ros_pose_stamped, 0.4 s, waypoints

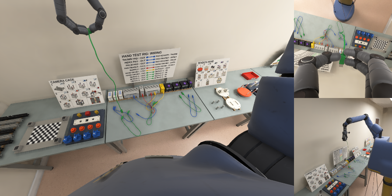R 587 107 735, 0 0 -100, -17 99 0, 7, tips 0 -17 158, 15 11 160, -15 14 160. Base. Head -12 52. Camera 130 -19 875, 60 -13 -79, -21 -98 0
pose: {position: {x: 0.5873, y: 0.1073, z: 0.7353}, orientation: {x: -0.084, y: 0.996, z: 0.002, w: 0.000}}
gripper: {position: 0.0065}
thumb: {thumb_x: 0.0000, thumb_y: -0.0165, thumb_z: 0.1581}
index: {index_x: 0.0152, index_y: 0.0107, index_z: 0.1603}
middle: {middle_x: -0.0152, middle_y: 0.0143, middle_z: 0.1599}
base: {forward: 0.0000, left: 0.0000, turn_left: 0.000}
head: {pan: -0.208, tilt: 0.907}

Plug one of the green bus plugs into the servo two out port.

pose: {position: {x: 0.5872, y: 0.1074, z: 0.7355}, orientation: {x: -0.084, y: 0.996, z: 0.002, w: 0.000}}
gripper: {position: 0.0000}
thumb: {thumb_x: 0.0000, thumb_y: -0.0114, thumb_z: 0.1555}
index: {index_x: 0.0152, index_y: 0.0068, index_z: 0.1576}
middle: {middle_x: -0.0152, middle_y: 0.0097, middle_z: 0.1578}
